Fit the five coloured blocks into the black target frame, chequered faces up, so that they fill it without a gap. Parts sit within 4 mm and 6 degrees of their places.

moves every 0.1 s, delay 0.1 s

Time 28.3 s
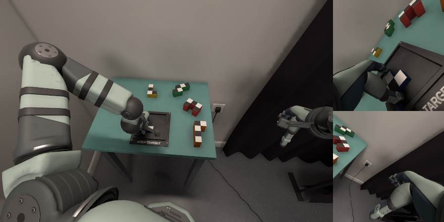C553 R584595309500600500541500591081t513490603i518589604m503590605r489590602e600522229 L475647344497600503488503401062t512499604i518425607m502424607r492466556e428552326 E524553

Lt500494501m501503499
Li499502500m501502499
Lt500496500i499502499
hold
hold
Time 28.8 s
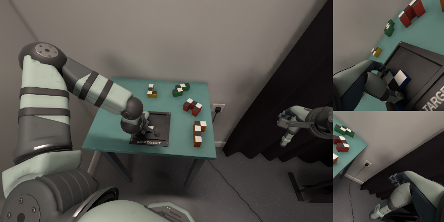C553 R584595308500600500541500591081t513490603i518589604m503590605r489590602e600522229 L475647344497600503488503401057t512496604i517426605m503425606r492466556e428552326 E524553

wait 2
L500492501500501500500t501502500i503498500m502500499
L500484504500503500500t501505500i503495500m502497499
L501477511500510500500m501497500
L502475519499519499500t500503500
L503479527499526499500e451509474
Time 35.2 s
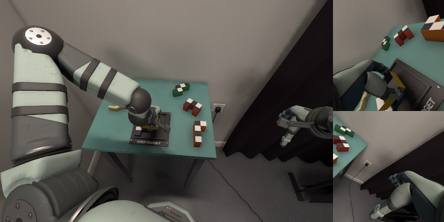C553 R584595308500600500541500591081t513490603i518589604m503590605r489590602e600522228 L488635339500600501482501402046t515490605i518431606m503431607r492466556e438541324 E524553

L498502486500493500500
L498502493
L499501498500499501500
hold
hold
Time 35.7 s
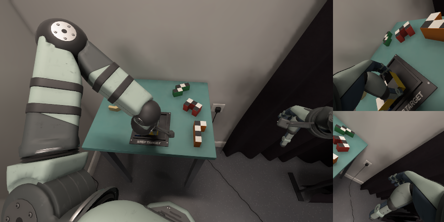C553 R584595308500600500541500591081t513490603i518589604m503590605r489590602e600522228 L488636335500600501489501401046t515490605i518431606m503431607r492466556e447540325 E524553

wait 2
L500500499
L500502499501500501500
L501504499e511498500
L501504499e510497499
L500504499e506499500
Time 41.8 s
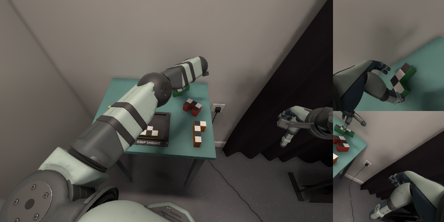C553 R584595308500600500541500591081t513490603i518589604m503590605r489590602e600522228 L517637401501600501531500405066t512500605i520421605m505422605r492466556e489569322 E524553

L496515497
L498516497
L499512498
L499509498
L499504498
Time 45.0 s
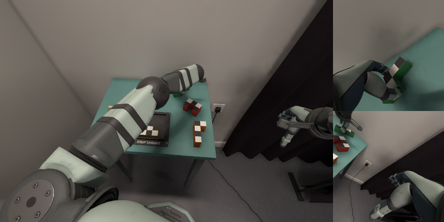C553 R584595308500600500541500591081t513490603i518589604m503590605r489590602e600522228 L517645401501600501531500405046t515491605i518431606m503432606r492466556e488573322 E524553

L491470486499512500500
L489471480500519500500
L487479475500525500500
L485486470499529500500
L485492468499530500500
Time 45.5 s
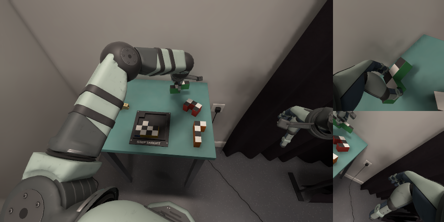C553 R584595308500600500541500591081t513490603i518589604m503590605r489590602e600522228 L512632393501600501503501400046t515491605i518431606m503432606r492466556e468550327 E524553

L485496467499532500500
L486498466499533499500
L485499466500533499500
L485500467500533500500
L485500467499533500500e460504493
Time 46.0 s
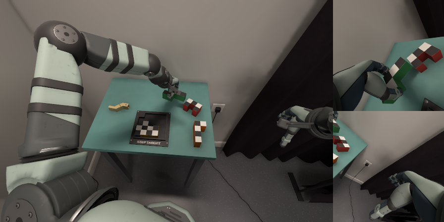C553 R584595308500600500541500591081t513490603i518589604m503590605r489590602e600522228 L504629374501600501442502419046t515491605i518431606m503432606r492466556e437541323 E524553

L485499467499533500500
L485499467500533499500
L485500467500533499500
L486501468500532500500
L487501470500531500500
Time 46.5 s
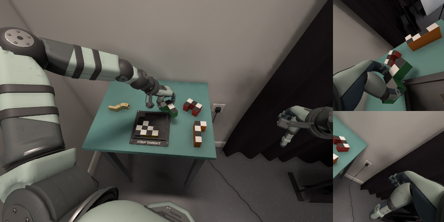C553 R584595308500600500541500591081t513490603i518589604m503590605r489590602e601522228 L498629359502600501408502461046t515491605i518431606m503432606r492466556e423542320 E524553

L488502472500528500500
L489504476500523499500
L492505482500517499500
L494507489500511500500
L497506494500506501500
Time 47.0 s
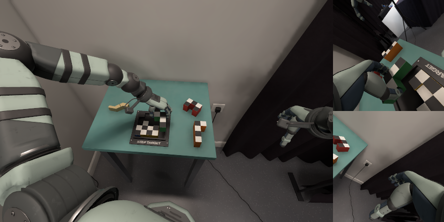C553 R584595308500600500541500591081t513490603i518589604m503590605r489590602e601522228 L491632345503600501400503509046t515491605i518431606m503432606r492466556e419543317 E524553

hold
L500500498500501500500
hold
hold
hold
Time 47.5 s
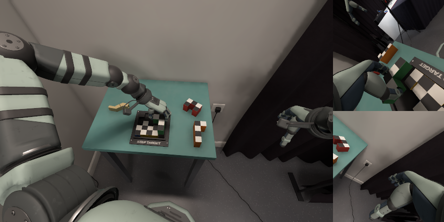C553 R584595308500600500541500591081t513490603i518589604m503590605r489590602e601522228 L491633345503600500401502513046t515491605i518431606m503432606r492466556e419543318 E524553

hold
L502499500
hold
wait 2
L500500499499500500500
L499502499498499500500
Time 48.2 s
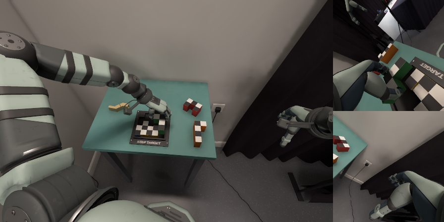C553 R584595308500600500541500591081t513490603i518589604m503590605r489590602e601522228 L491633345502600500401502512046t515491605i518431606m503432606r492466556e420543318 E524553

L499504499497499500500
L499504500
L500504500
L500504499
L500504498
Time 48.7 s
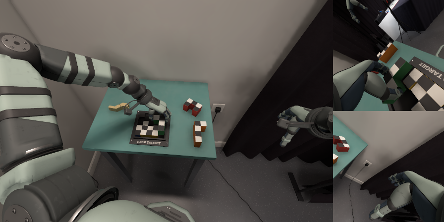C553 R584595308500600500541500591081t513490603i518589604m503590605r489590602e601522228 L491636345502600497401503511046t515491605i518431606m503432606r492466556e420545319 E524553

L500504498
L500505499
L500505499
L500504499
L500504499
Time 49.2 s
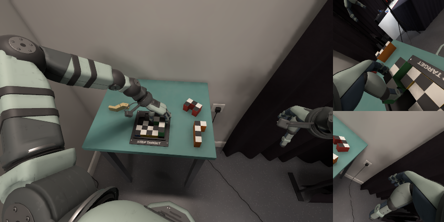C553 R584595308500600500541500591081t513490603i518589604m503590605r489590602e601522228 L491639345503600497401503511046t515491605i518431606m503432606r492466556e421546320 E524553

L499504499
L499504498
L499504498
L500505498
L500504499
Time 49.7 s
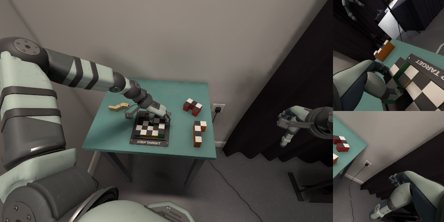C553 R584595308500600500541500591081t513490603i518589604m503590605r489590602e601522228 L491641344502600497401503512046t515491605i518431606m503432606r492466556e422547321 E524553

L500504499
L500504499
L500504499
L500502499
hold
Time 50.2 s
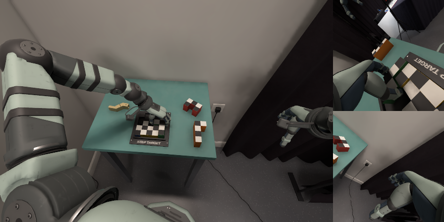C553 R584595308500600500541500591081t513490603i518589604m503590605r489590602e601522228 L491644345503600497401503511046t515491605i518431606m503432606r492466556e422549322 E524553

hold
Lt498501500i500496500m500497500
Lt496511499i500492500m500492500
Lt496514499i500489499m500491500
Li500494500m500492500
Lt499502500i500501499m500499499
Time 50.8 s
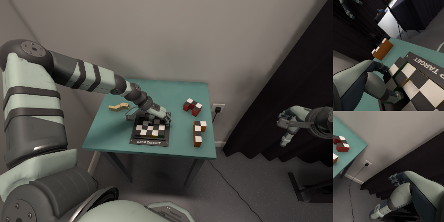C553 R584595309500600500541500591081t513490603i518589604m503590605r489590602e601522228 L491644345502600497401503511061t512499604i518424606m503426606r492466556e422549322 E524553

Lt500495500i499503499m500503499
Lt500493500
Li500501500
Lt500498500i500501500
hold
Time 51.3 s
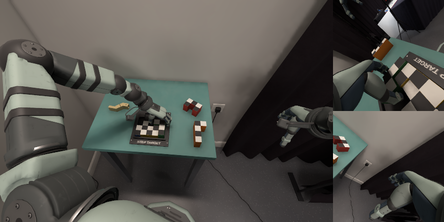C553 R584595308500600500541500591081t513490603i518589604m503590605r489590602e601522228 L491644345503600497401503511058t511497604i518426605m503426605r492466556e422549322 E524553

hold
L501491499
L503481500500498500500e496493495
L511469505500493500500e497488493
L520462512500486500500e503484494
L531468519500478501500e516486501
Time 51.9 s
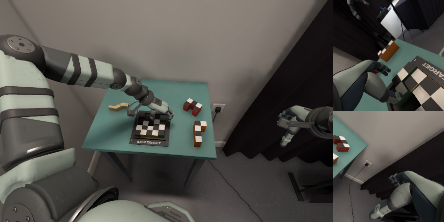C553 R584595308500600500541500591081t513490603i518589604m503590605r489590602e601522228 L496632347503600497400503501058t511497604i518426605m503426605r492466556e422544320 E524553

L541478526501471502500e529490508
L546490530501468502500e541494512
L547497531501467501500
L548501530501467501500
L546503529502468501500
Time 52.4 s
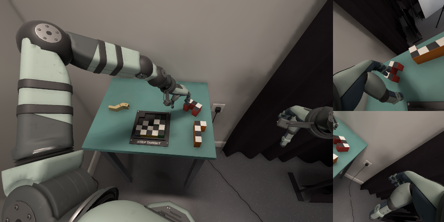C553 R584595308500600500541500591081t513490603i518589604m503590605r489590602e600522228 L519627363501600499415500447058t511497604i518426605m503426605r492466556e443541324 E524553

L540508525502472501500
L532512519501477501500
L519514511501485500500
L507513505501493500500
L500507501
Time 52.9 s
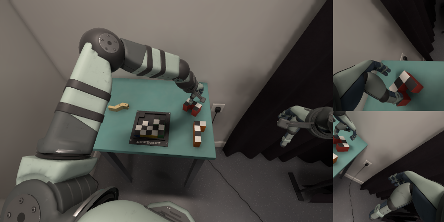C553 R584595308500600500541500591081t513490603i518589604m503590605r489590602e600522228 L533633372501600500439500421058t511497604i518426605m503426605r492466556e464546326 E524553

hold
L499499499
hold
Lt501496501i502502500m502502500
L499502500t501493501i502505500m502505500
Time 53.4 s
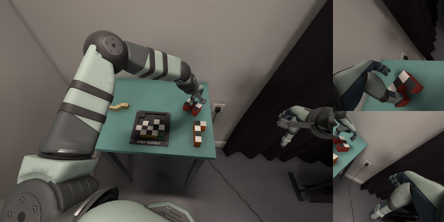C553 R584595308500600501541500591081t513490603i518589604m503590605r489590602e600522228 L533634372500600500439501421057t512496604i518426605m503427605r492466556e465546326 E524553

L499504500t501494500
L499507500i501505500m501505500
L499510499t500497500i500505500m500504500
L499512499t500498500i500501500m500502500
L499512499t501490499i500504500m500505499r500500498
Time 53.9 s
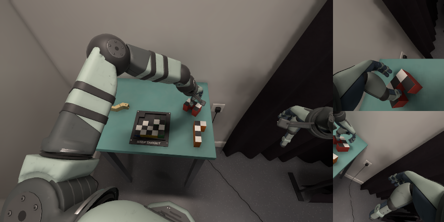C553 R584595308500600500541500591081t513490603i518589604m503590605r489590602e600522228 L533638372500600500439500421043t512489605i520433605m505433606r492466556e466549327 E524553

L499510499t500498500i500501500m500501500r500500499
L499508499t500495500i500504500m500503500
L499505499t500503500i500499500m500499500r500500501
L499503499t500502500i500499500
hold
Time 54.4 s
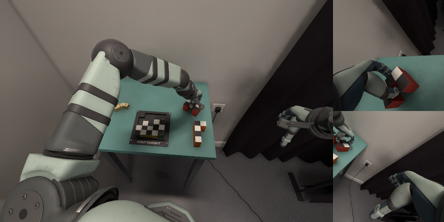C553 R584595308500600500541500591081t513490603i518589604m503590605r489590602e600522228 L533642372500600500439500421037t513485604i520435605m505436605r492466555e467552328 E524553

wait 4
L499499500
hold
hold
hold
Lt501488500i498505501m498505501
Lt501487501i499505501m498506501
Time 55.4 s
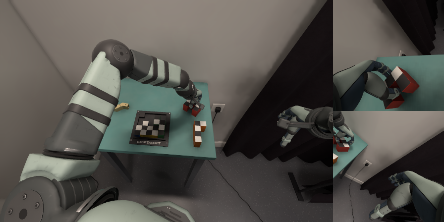C553 R584595308500600500541500591081t513490603i518589604m503590605r489590602e600522228 L533643372500600500439500421037t513485604i519435606m505435605r492466556e467552328 E524553

Lt501487500i500506500m498507500
Li500508500m499508499
Lt501493499i500508499m500508498
Lt501489498m500509498
Lt501485496i499509498m500509497
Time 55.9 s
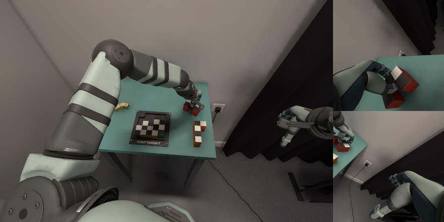C553 R584595308500600500541500591081t513490603i518589604m503590605r489590602e600522228 L533643372500600500439500421021t514476605i519442606m503443606r492466556e467552328 E524553

Lt501483495m501510496
Lt500481495
Lt500480494
L499499499
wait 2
L499494499
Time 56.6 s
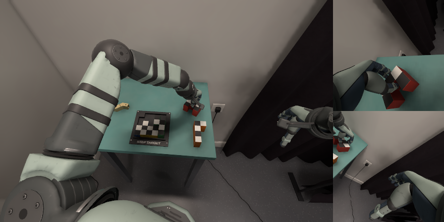C553 R584595308500600500541500591081t513490603i518589604m503590605r489590602e600522228 L533642372500600500439500421020t514475606i519442606m503443606r492466556e467552328 E524553

L497487499
L494477498500499499500
L488470495500497500500e485482496
L476468491500494500500
L464472487500491500500
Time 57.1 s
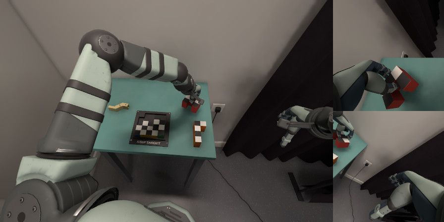C553 R584595308500600500541500591081t513490603i518589604m503590605r489590602e600522228 L529632371501600500441501419020t514475606i519442606m503443606r492466556e462546326 E524553

L455482484500489500500
L452491483500488500500
L452497483500488500500
L452499483500487500500
L452500482500487501500
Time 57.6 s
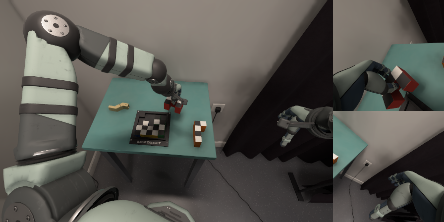C553 R584595308500600500541500591081t513490603i518589604m503590605r489590602e600522228 L506626363501600501459502409020t514475606i519442606m503443606r492466556e445536322 E524553

L453500482500488501500
L455500483500489501500e469500491
L459501485500490500500
L465502488500491500500
L474502490500493501500
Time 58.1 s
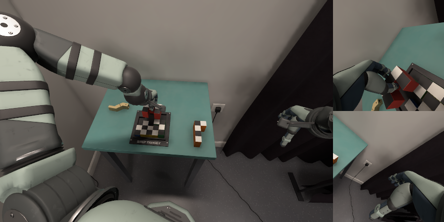C553 R584595308500600500541500591081t513490603i518589604m503590605r489590602e601522228 L481627355501600502481502402020t514475606i519442606m503443606r492466556e425535316 E524553

L483503493500495501500
L490503495
L495502497500499500500
hold
hold
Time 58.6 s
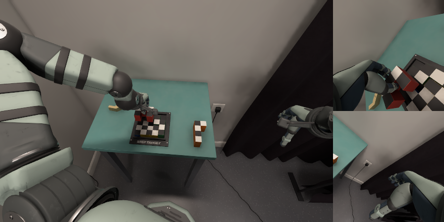C553 R584595309500600500541500591081t513490603i518589604m503590605r489590602e601522228 L475628353500600502486502401020t514475606i519442606m503443606r492466556e422535315 E524553

hold
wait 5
L500500500
L501502500498500499500
L500504500
L500504500
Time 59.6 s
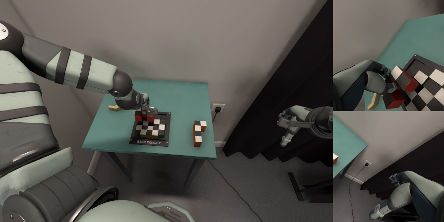C553 R584595309500600500541500591081t513490603i518589604m503590605r489590602e600522228 L476629353501600500485500401020t514475606i519442606m503443606r492466556e422536315 E524553

L500504499
L500504499
L500504499
L500504499
L499505498
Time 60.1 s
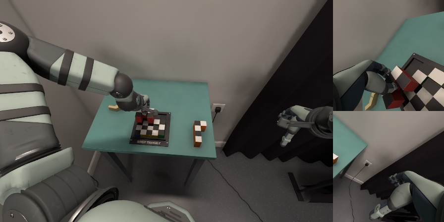C553 R584595308500600500541500591081t513490603i518589604m503590605r489590602e600522228 L476632353501600500485500401020t514475606i519442606m503443606r492466556e422537317 E524553

L499505498
L500504499
L500504499
L500505499
L500505499
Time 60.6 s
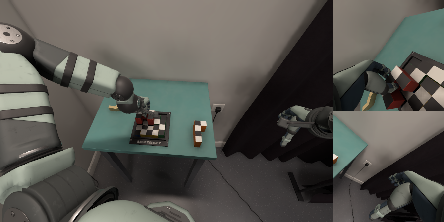C553 R584595308500600500541500591081t513490603i518589604m503590605r489590602e600522228 L476635353501600500486500401020t514475606i519442606m503443606r492466556e423539318 E524553

L500504499
L499504499
L499504499
L500504499
L500504499
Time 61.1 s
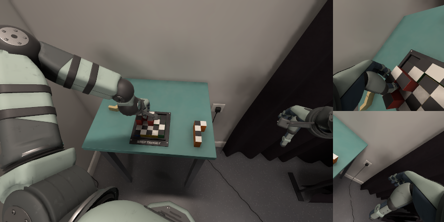C553 R584595308500600500541500591081t513490603i518589604m503590605r489590602e601522228 L475638353501600500485500401020t514475606i519442606m503443606r492466556e424541319 E524553

L500504499
L500505499
L500505499
L500504499
L500503499
